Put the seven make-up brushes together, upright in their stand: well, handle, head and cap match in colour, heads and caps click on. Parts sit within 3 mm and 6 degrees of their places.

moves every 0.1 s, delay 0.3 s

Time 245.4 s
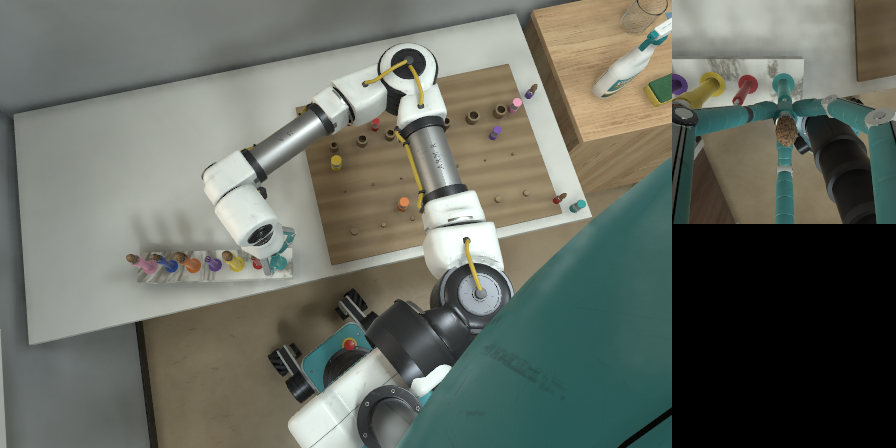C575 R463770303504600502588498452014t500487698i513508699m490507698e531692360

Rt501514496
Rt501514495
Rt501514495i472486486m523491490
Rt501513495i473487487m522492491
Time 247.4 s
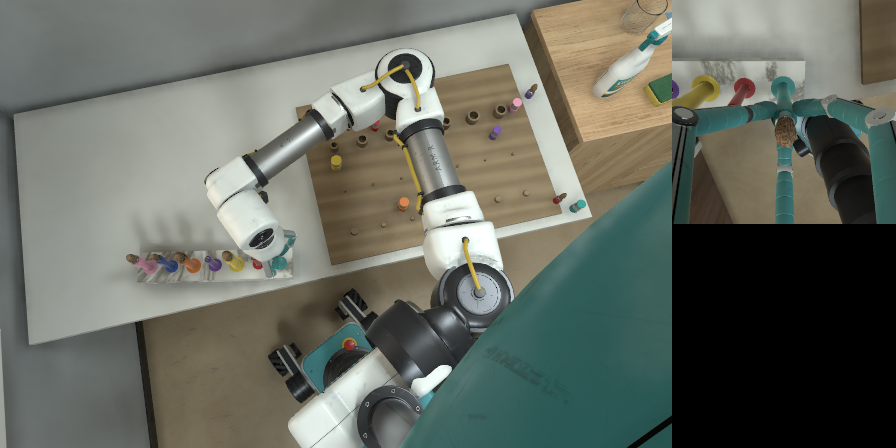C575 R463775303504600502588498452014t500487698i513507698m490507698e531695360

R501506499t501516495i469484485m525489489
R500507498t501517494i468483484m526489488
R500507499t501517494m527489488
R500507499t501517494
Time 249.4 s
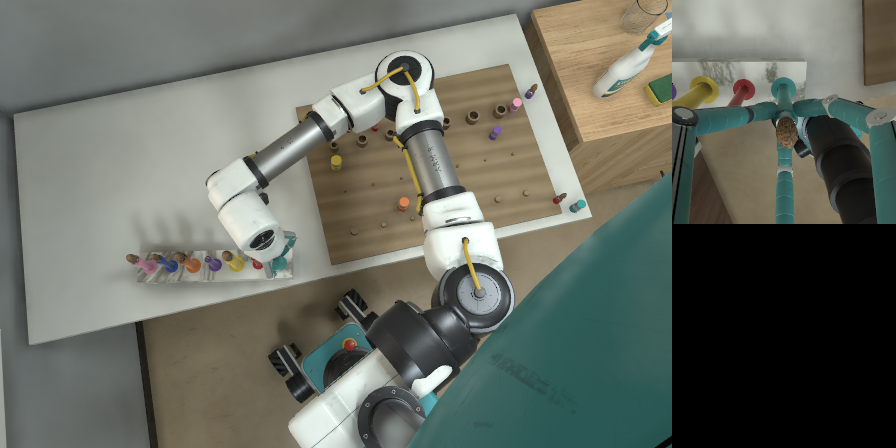C575 R463776303504600502588498452013t500488698i513508698m490507698e531696360

R500491498t502517494i468483484
R500492498t502516494m526489488
R500494499t502516494
Rt502516495i469483485m526490489
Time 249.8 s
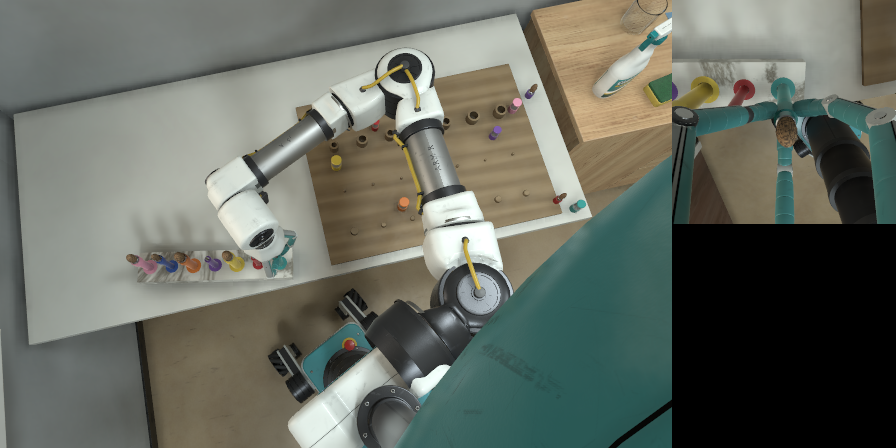C575 R463775303504600502588498452014t500487698i513508698m490507698e531694360

R500498499t502517494
Rt502517494i468483484m526489488
Rt502516494
Rt502516494i469484485m525490489
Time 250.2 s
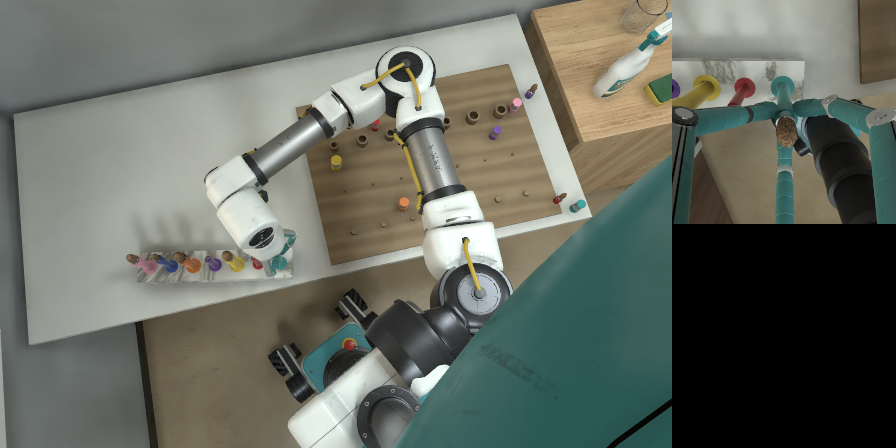C575 R463773303504600502588498452014t500487698i513508698m490507698e531693360

R500501498t502516494
R499502498t502516495m526490489
R499504498t502516494i469483484
R499505498t502516494
R500505499t502516494
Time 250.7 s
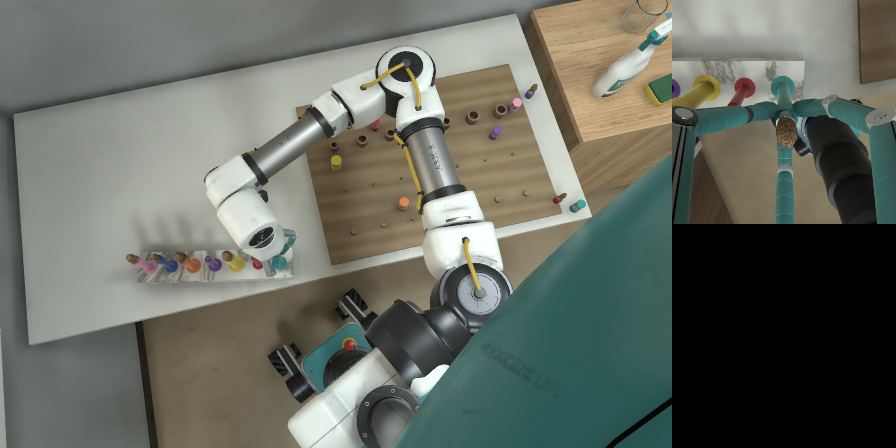C575 R463774303504600502588498452014t500487698i513508698m490507698e531693360

R500504499t502516494
R500503499t502517494
Rt502517494i468483484m526489488
Rt502517494
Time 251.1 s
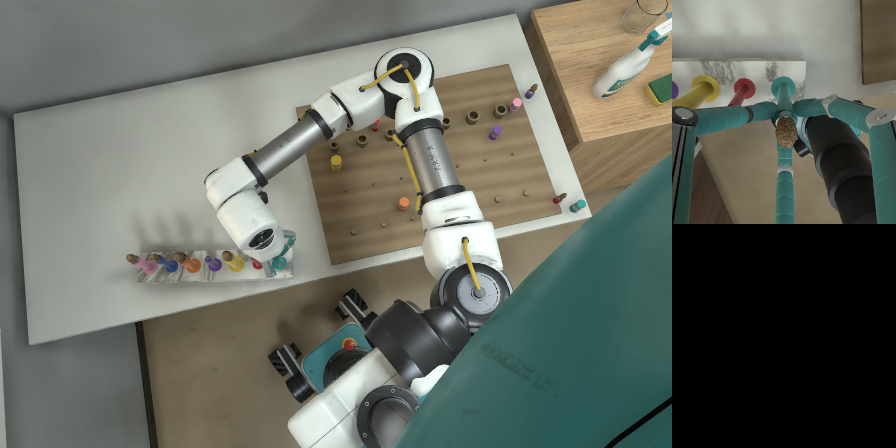C575 R463775303504600502588498452014t500487698i513508698m490507698e530694360

Rt502516494
Rt502516494
Rt502516494m526490488
Rt502517494
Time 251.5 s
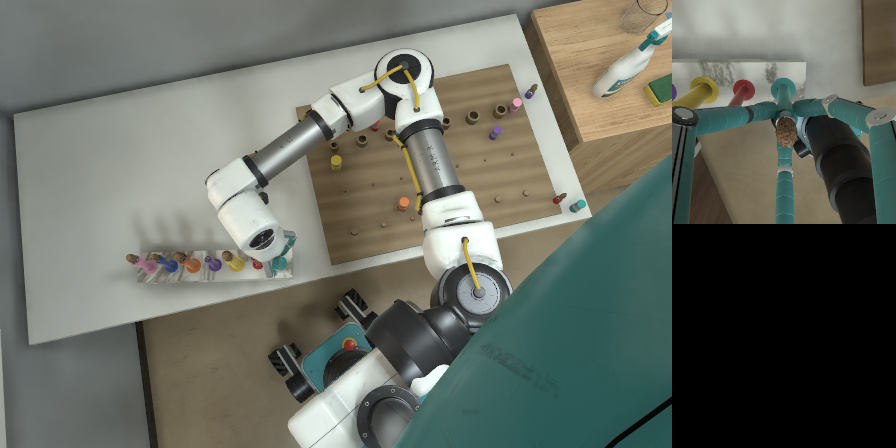C575 R463776303504600502588498452017t500486698i515509699m489508698e530695360

Rt501513496i476487489m520492492
Rt500504499i491496497m507497498
Rt500499500i501500500m499500500
Rt500499500i501501500m499501500
Rt500498500i501501500m499501500
Rt500498500i501501500m498501500
Rt500494500i504502500m494503500
Rt500492500i506503500m492504500
Rt500493501m493503501
Ri502501501
hold
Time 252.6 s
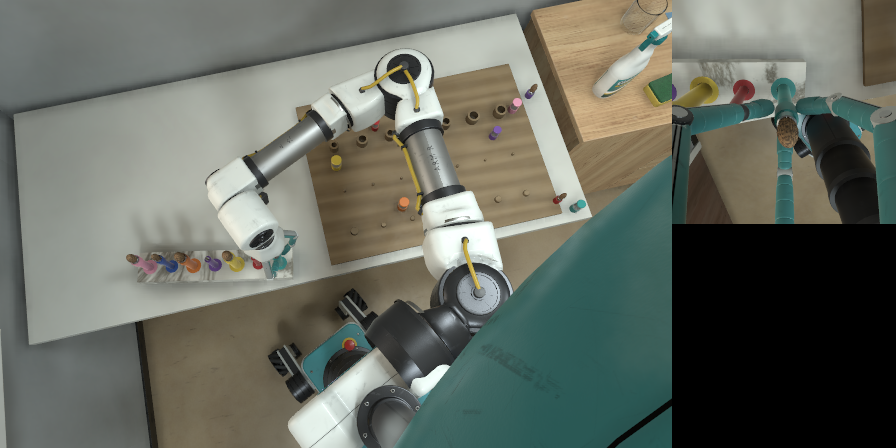C575 R463776303504600502588498452029t500480698i519511699m483511698e530695360

R500497498t500499500
R500495499
R500491498m499500500
R501488498
R501485498
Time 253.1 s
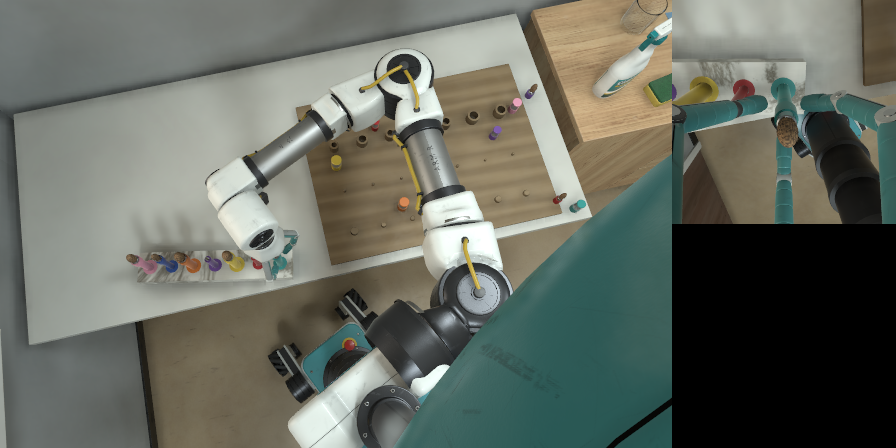C575 R463776303504600502588498452036t500475699i521512700m479512699e530694360

R501483499
R500481499
R500480499
R499480499
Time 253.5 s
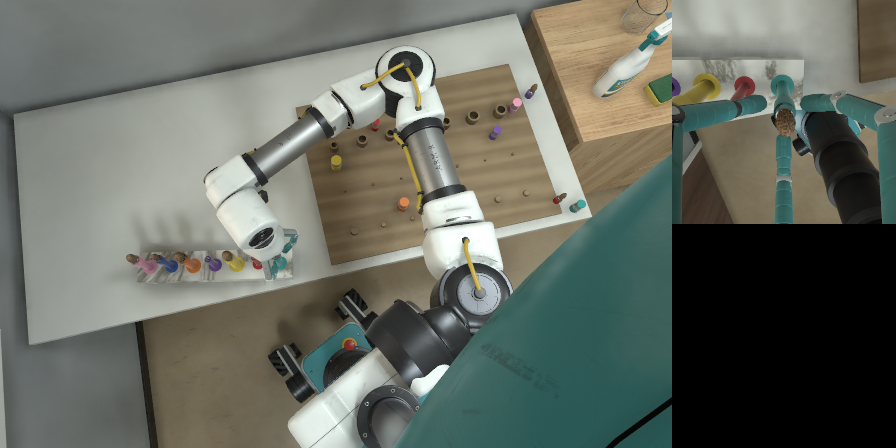C575 R463771303504600502588498452036t500475699i521512700m478512699e531692360

R500481499
R500481499
R499482499
R499486498
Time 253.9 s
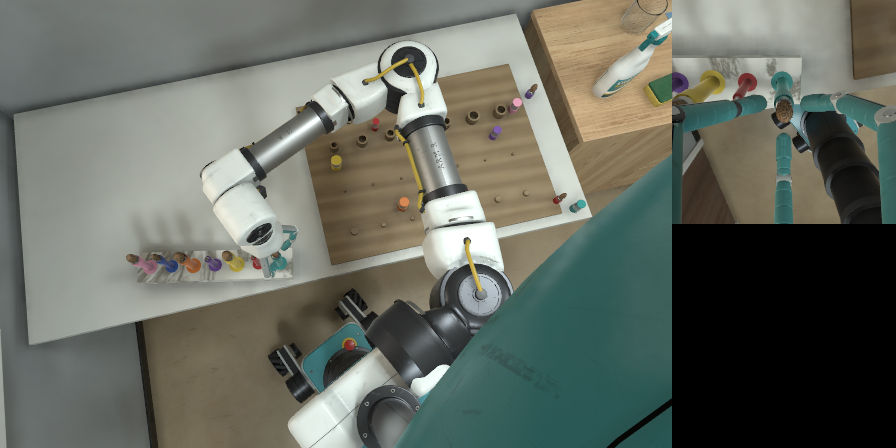C575 R463765303504600502588498452036t500475699i521512700m478512699e531689360

hold
R500497498
hold
hold
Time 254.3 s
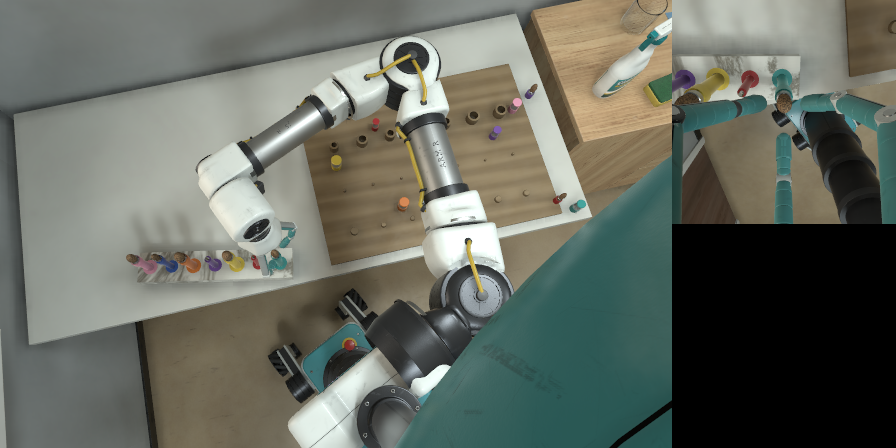C575 R463760303504600502588498452036t500475699i521512700m478512699e531687360

R502493501
R504487504
R512483513
R520486523
R529491535500501500500e555495506
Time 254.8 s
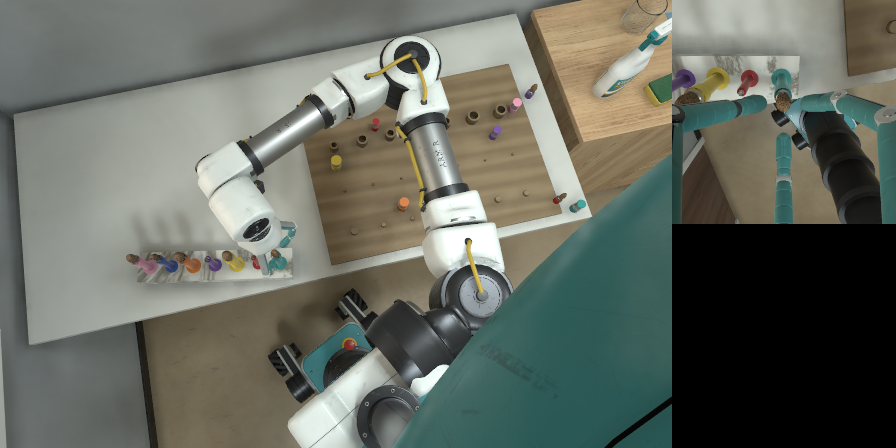C575 R464758303504600502588498452036t500475699i521512700m478512699e532686360

R534495544500502500500t500499500i502501500m499501500
R537499549500503500500
R538501550500503500500
R538501550501503500500
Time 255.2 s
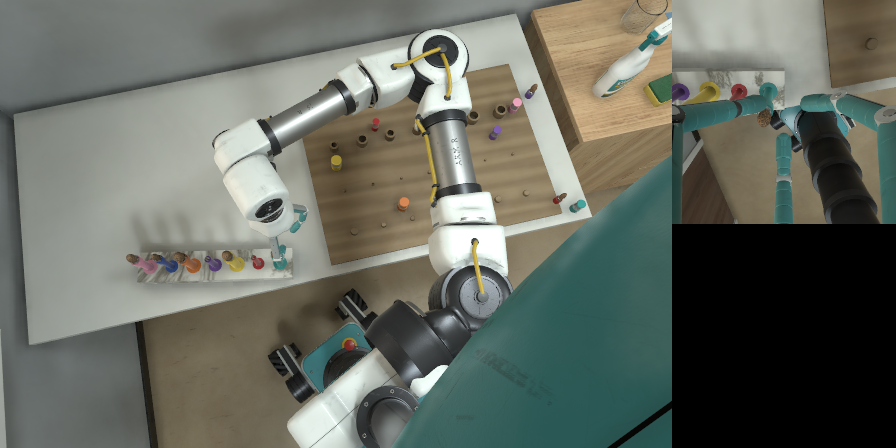C575 R472755314503600502587498451037t500475699i521512700m478512699e547684362

R539500549501503500500
R540500548501503499500
R542501548501503499500e562499482
R544501545501503500500
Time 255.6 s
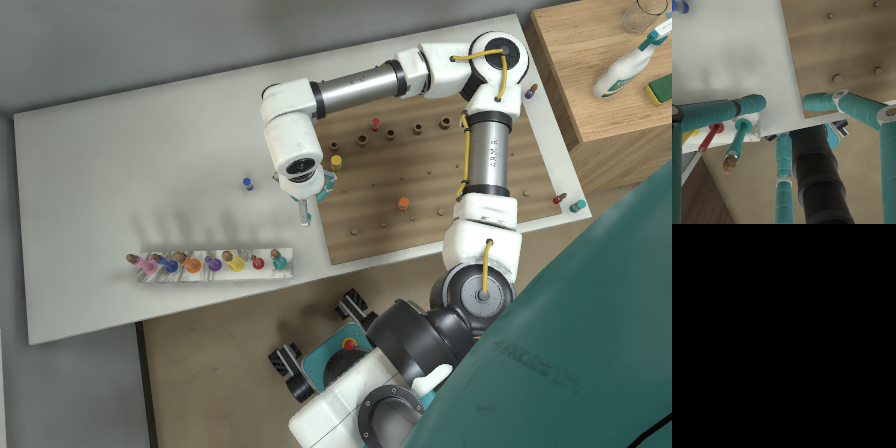C575 R486755332503600502586498448039t500474699i523513700m477513699e571685360

R547501541501503500500
R550502537500503500500
R552501535500503500500
R554500533501503500500
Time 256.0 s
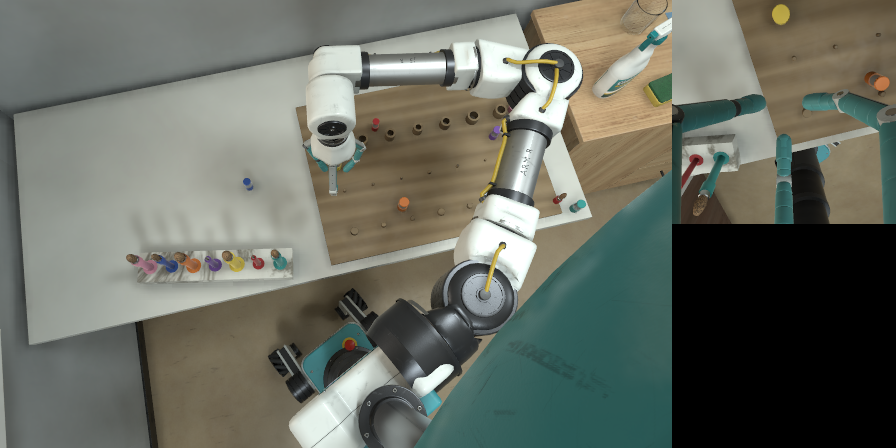C575 R502756347503600502584499445039t500474699i523513700m477513699e591685353

R556499531501503500500
R557499531501503500500
R556499531
R555499532501503500500
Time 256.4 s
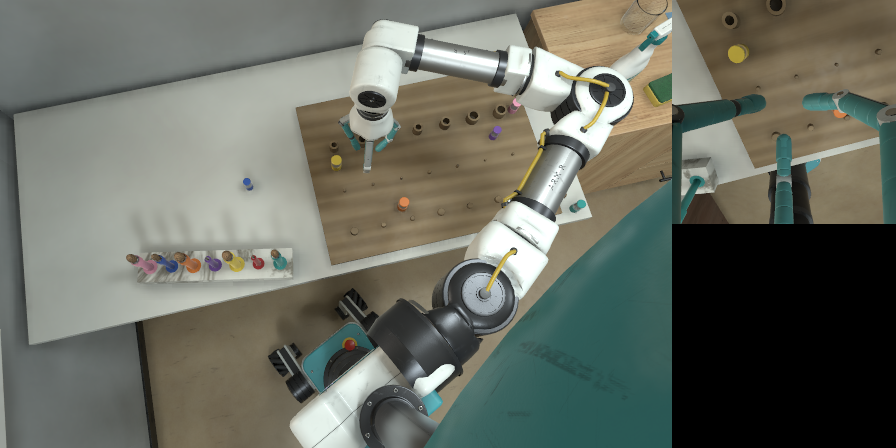C575 R520757359503600502582499442039t500474699i523513700m477513699e609686341

R554498532501503499500e530503470
R554498531500503499500
R554499530500503500500
R555498530500503500500
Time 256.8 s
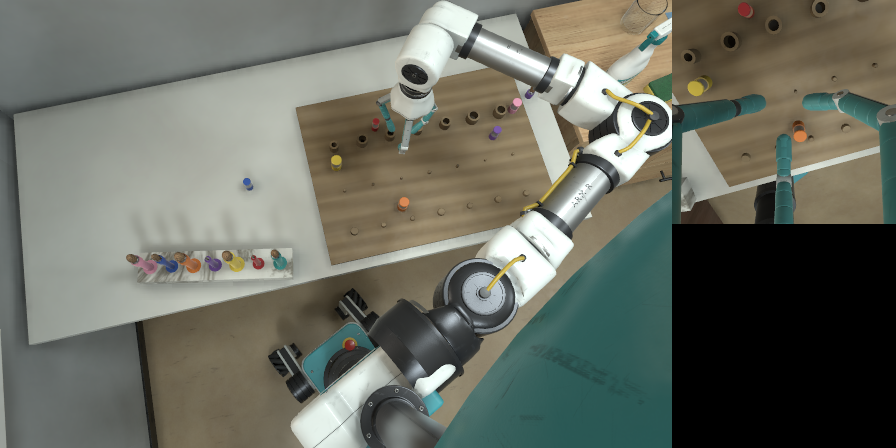C575 R540757370502600502580499440039t500474699i523513700m477513699e621686330

R556498529501503500500
R556498530501503500500
R556499531501503500500
R556498532501503500500
